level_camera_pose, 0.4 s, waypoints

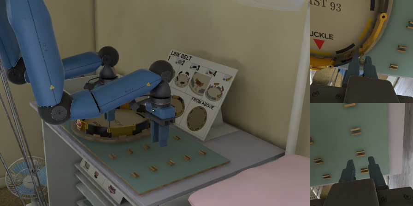R 25 536 1114, 0 100 0, 56 0 -83, 30. L -156 542 1322, 0 100 0, 57 0 -82, 13. Base. Camera 648, 1 34 94, 100 -2 0
R506634529500600500556500417030 L461635580500600500557500418013 B500500500

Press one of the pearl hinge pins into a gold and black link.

L461637580500600500557500418000
